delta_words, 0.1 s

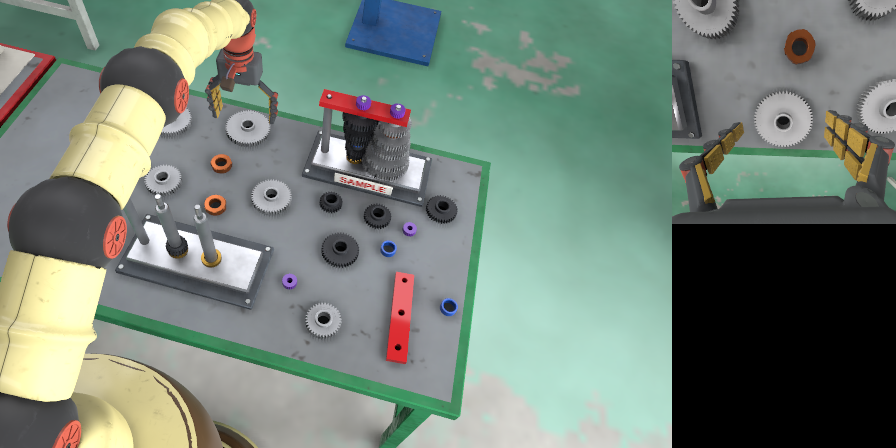R -155 945 895, 0 100 -3, -98 1 17, 123. Base. Camera 1007, 6 85 53, 100 -7 0

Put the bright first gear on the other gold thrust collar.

R right 3 down 6 away 11 tipaway 1 B500500500
